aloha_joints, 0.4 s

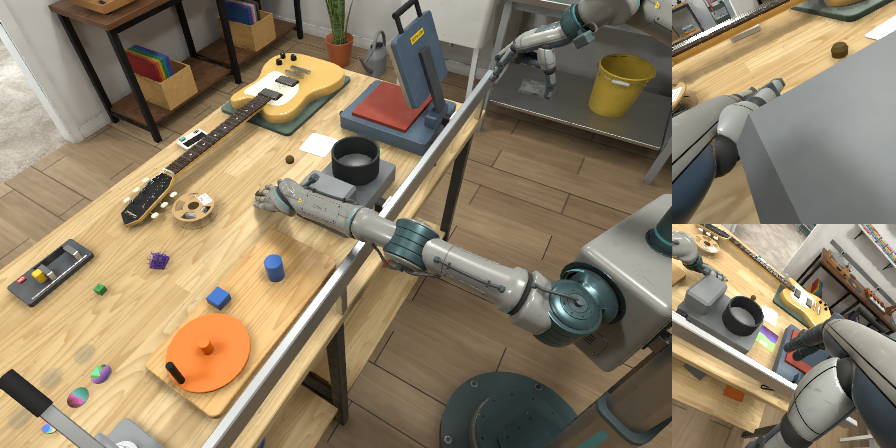R joints 148 28 86 85 81 108 -171, 432 -1 1282, 0 0 -100, 94 33 0, 93, tips 15 -10 122, 24 103 119, 6 105 123, -8 32 79, -18 32 71. L joints 102 31 22 29 8 -45 3, 759 418 867, 11 -32 -94, -95 -31 0, 26, tips 56 -104 74, 27 -140 92, 6 -150 96, -17 -142 92, -40 -121 80. Torso joints 727. Camera -66 728 1782, 58 -32 -75, -53 -85 -4
[1.778, 0.540, 0.387, 0.505, 0.144, -0.784, 0.061, 0.28, 0.056, -0.104, 0.074, 0.027, -0.140, 0.092, 0.006, -0.150, 0.096, -0.017, -0.142, 0.092, -0.040, -0.121, 0.080, 2.591, 0.482, 1.507, 1.482, 1.417, 1.887, -2.992, 1.00, 0.015, -0.010, 0.122, 0.024, 0.103, 0.119, 0.006, 0.105, 0.123, -0.008, 0.032, 0.079, -0.018, 0.032, 0.071, 0.727]

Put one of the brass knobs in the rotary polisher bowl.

[1.790, 0.547, 0.371, 0.524, 0.137, -0.791, 0.081, 0.26, 0.056, -0.104, 0.074, 0.027, -0.139, 0.093, 0.001, -0.145, 0.103, -0.017, -0.143, 0.092, -0.039, -0.120, 0.080, 2.590, 0.477, 1.506, 1.478, 1.417, 1.887, -2.993, 1.00, 0.015, -0.010, 0.122, 0.024, 0.103, 0.119, 0.005, 0.105, 0.123, -0.009, 0.031, 0.079, -0.018, 0.033, 0.070, 0.727]
